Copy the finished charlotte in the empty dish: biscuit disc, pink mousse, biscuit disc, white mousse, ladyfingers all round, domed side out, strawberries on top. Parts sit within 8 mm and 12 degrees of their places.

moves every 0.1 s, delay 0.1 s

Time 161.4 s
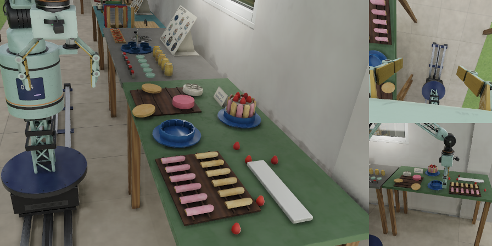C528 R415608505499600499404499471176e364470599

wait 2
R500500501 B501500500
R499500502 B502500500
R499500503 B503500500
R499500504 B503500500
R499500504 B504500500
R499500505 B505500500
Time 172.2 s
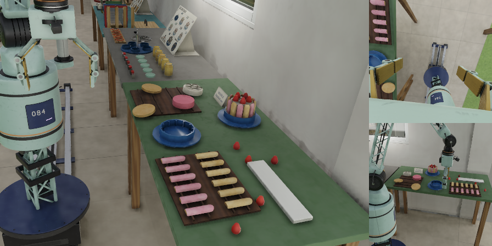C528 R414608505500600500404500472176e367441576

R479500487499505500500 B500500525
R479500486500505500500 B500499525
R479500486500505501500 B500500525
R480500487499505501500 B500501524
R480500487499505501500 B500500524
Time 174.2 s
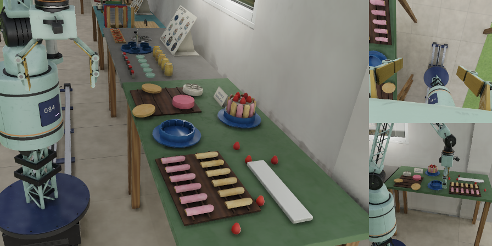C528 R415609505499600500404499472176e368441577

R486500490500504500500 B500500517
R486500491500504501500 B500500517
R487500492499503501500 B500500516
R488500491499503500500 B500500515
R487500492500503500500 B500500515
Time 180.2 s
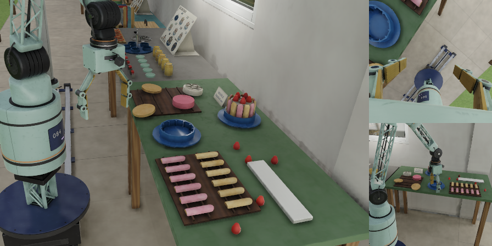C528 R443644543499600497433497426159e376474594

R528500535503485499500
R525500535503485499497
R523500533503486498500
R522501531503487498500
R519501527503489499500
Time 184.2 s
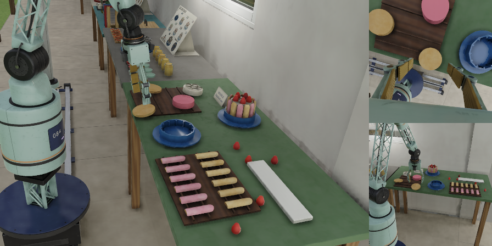C528 R466657611513599505543499410121e389475615

R504520503501506497497
R504520503500506497500
R502518503500506498500
R502516502501505498500
R501515501
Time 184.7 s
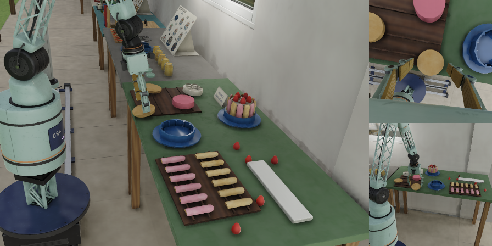C528 R468668612517598504533498406118e399479614

R501511501
R502508501
R501507500
R501505501500500500503
R500502500500500500503
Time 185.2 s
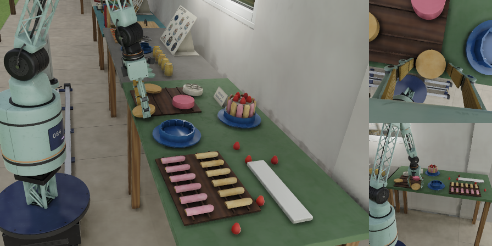C528 R469673612518598505532499405118e406481613

R500500500500500499503
R500500500500501499495
hold
hold
hold
R500500500500499500484
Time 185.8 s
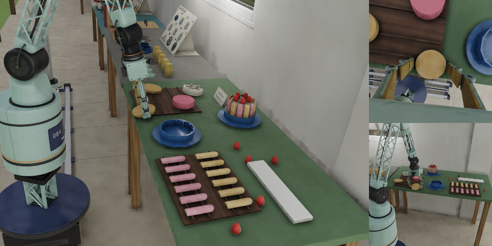C528 R469673612519598505531498405116e406482613

hold
hold
hold
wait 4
R500497500
R500493500
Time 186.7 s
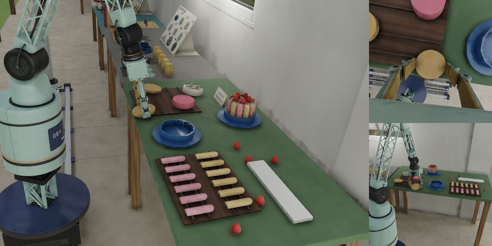C528 R469673612519598505532498405102e406482613

R500488500
R501483500
R501477499500500501500
R504473496
R511478487500500502500
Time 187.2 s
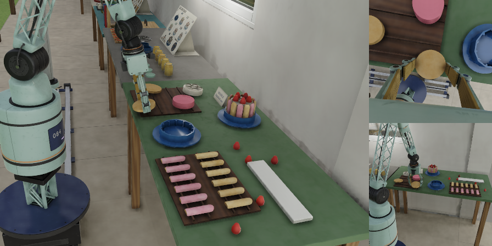C528 R469665612519598505532498405102e397478614

R519486478499500503500
R525495474499500504500
R526499473498500504500
R527500473498499503500
R526499474498499503500
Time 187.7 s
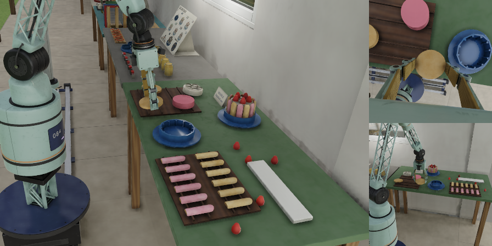C528 R479658601513599504532500405102e399479610

R525499473497500503500
R524500473497500503500
R524500474498500503500
R525501474498499503500
R525503475497499502500
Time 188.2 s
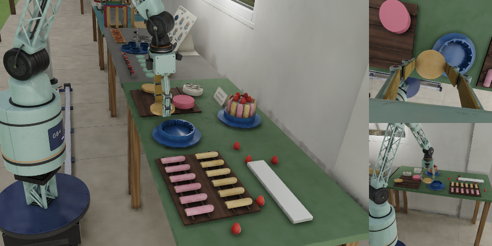C528 R493658586506600503534500406102e411485603

R523503477497500502500
R519504479
R515504481498500501500
R512504483
R511506486
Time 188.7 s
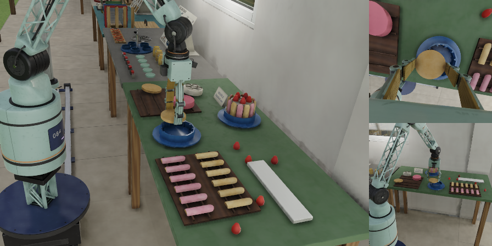C528 R504659574500600500534500406102e422492597

R508506489
R507505492
R505503494
R503503496
hold
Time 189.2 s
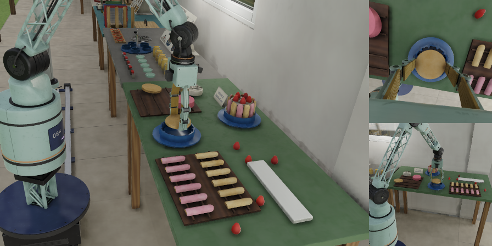C528 R508662568500600500535500406102e427495593

hold
hold
hold
R499501500
R499503501
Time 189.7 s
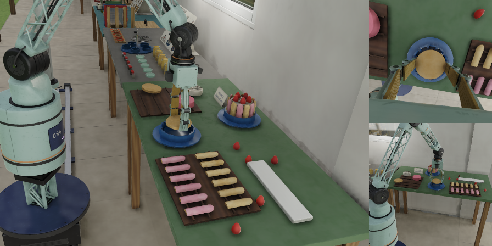C528 R508662568501600499534499406102e427495593

R499504501
R498505501
R498505500
R499506500
R499506500
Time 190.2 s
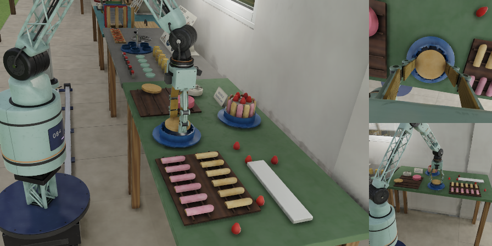C528 R508665568501600499534499406102e428496593

R499504500
hold
hold
R501501499
R501502498
hold
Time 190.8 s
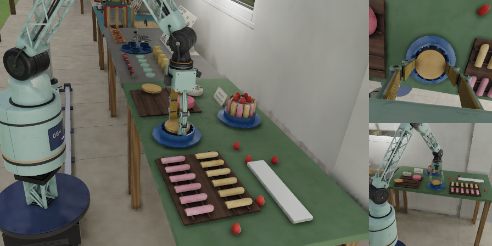C528 R508667568501600499534499406102e429497593

hold
hold
R500501500500500500511
hold
R500500500
hold
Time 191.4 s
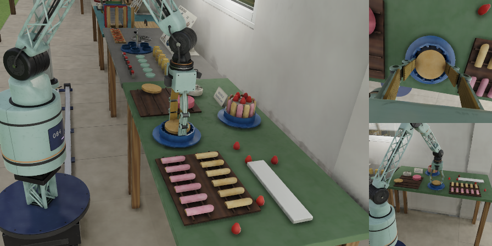C528 R508667567501600499534499406107e429497592

hold
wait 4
R500496500
R500492501500500500504
R500484502
R500479505500500500505
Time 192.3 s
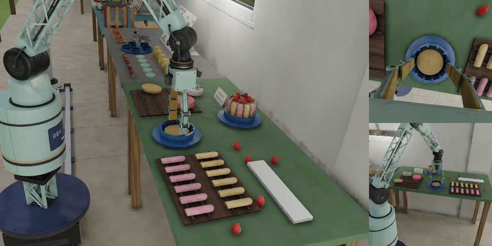C528 R508665567501600499534499406113e428496593

R500481518
R502489533
R504495542
R504498544
R505500544
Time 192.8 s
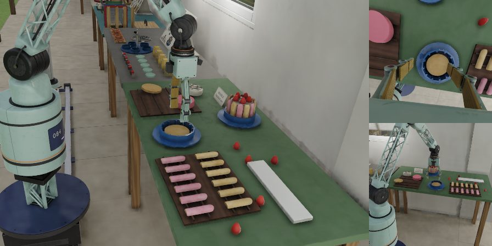C528 R509657580501600499534498406118e423492601

R506500544
R506501545
R504502546
R503502545
R503501544
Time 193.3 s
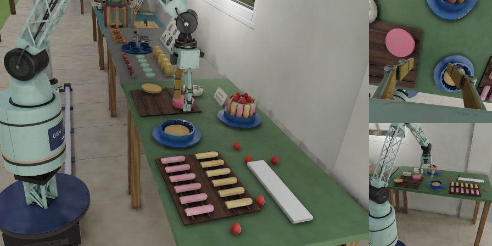C528 R512658605501600498534498406118e425491614

R503500542
R503499540
R503500537
R502503533
R502509526
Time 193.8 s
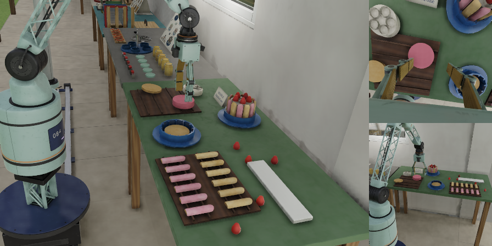C528 R513658627501600498534497406118e426492625

R502514519
R502516510
R501516504
R500514500
R500512499501500500503
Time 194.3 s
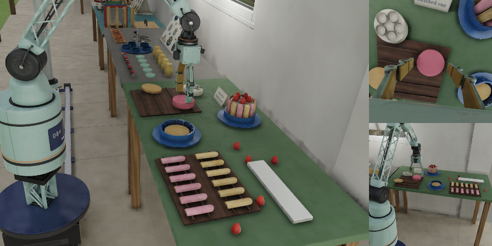C528 R514665636501600498534498406118e431495629

R500508499
R500506500
R499502500500500499496
hold
R500500500500500500500
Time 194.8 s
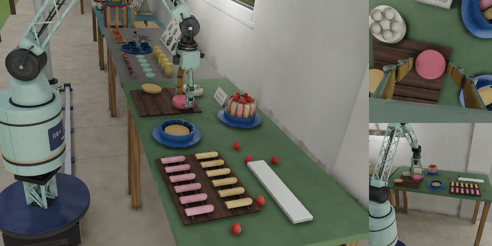C528 R514669636501600499534499406121e433497629

hold
hold
hold
R500500500500500500482
hold
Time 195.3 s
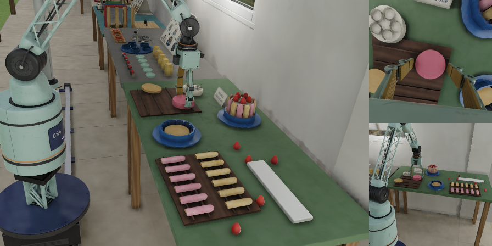C528 R514669636501600499534499406117e433497629

hold
hold
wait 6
R500496500
R500491500
R500485500
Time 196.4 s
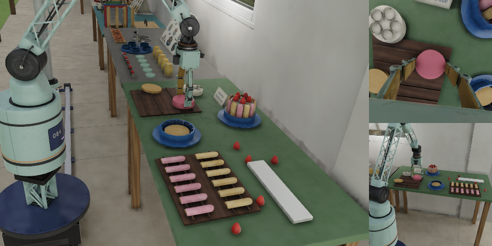C528 R514668636501600499534499406102e433497629

R501480499
R501475495
R501475489
R499484478
R496495467
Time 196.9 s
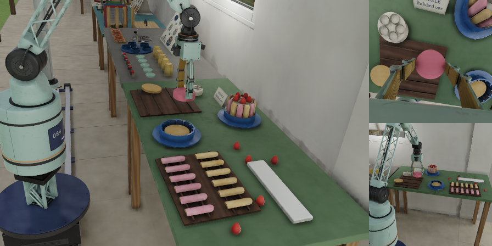C528 R515657634501600499534499406102e426492627

R495501461
R495500461
R496499461
R496498461
R496498462
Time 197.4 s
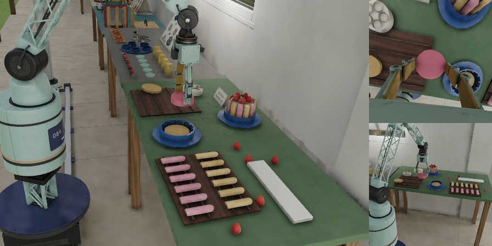C528 R512656614501600500534500406102e424491617

R496498463
R497499462
R498499462
R499499462
R498498463
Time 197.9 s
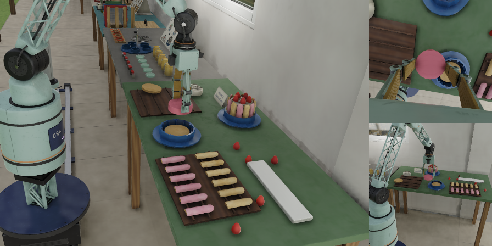C528 R510655593501600501535500406102e423491607

R498499465
R497500467
R496502471
R496502474
R498506481
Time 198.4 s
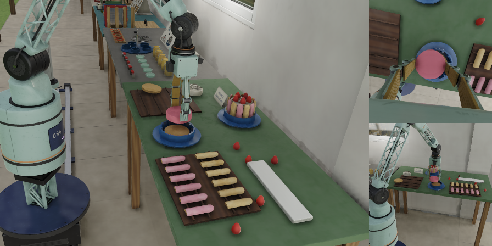C528 R508655574501600501535500406102e423492597

R499511487
R499514494
R500513497
R500510499
R500509500
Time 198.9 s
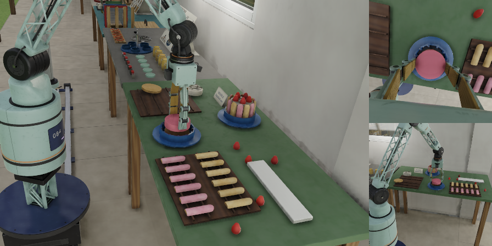C528 R508661567501600500535500406102e426495593

R499506500
R500504500
hold
R500500501
R499500500
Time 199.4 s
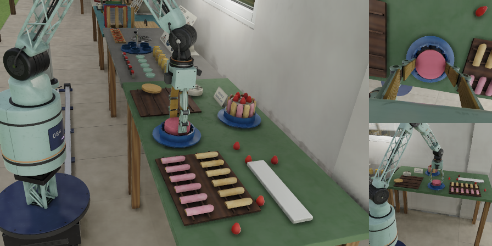C528 R508664567501600499534499406102e427496593

hold
R500500500
R500501500
R500502500
R500503500
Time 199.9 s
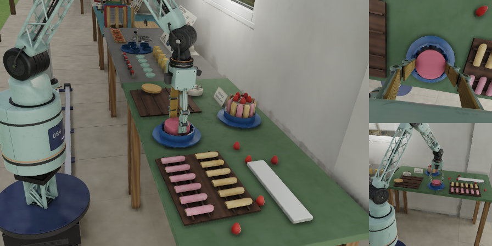C528 R507665567501600499534499406102e427496593

R500503500
R500503500
R501503500
hold
R500500500
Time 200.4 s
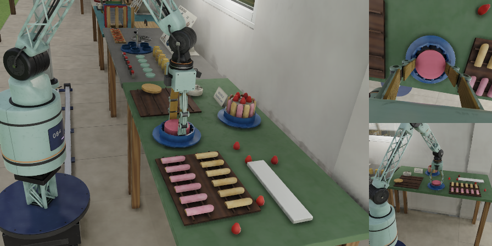C528 R507667567501600499534499406102e429497593

hold
R500500500
hold
hold
hold
R500500500500500500512
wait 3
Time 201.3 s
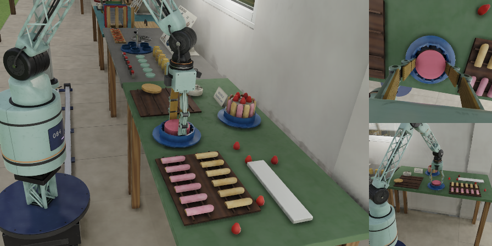C528 R507667567501600499534499406111e429497593

hold
hold
R500496500
R500491501500500500503
R499482503
R497477507
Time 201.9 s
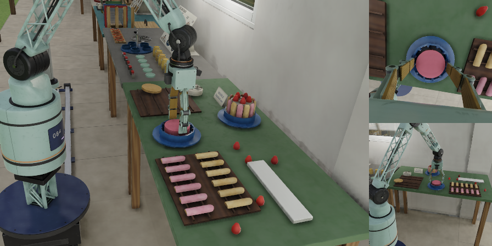C528 R508664568501600499534499406114e427496593

R494482520500500501500
R491491535
R487497544499500502500
R485499546
R486502546500500502500
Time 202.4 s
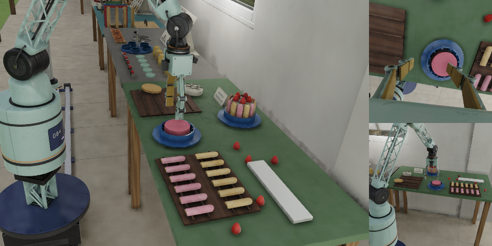C528 R503657584500600497534497406117e421490602

R486502545501500503504
R487502545
R487502545502501502500
R487502547501501502500
R488502548501500503500
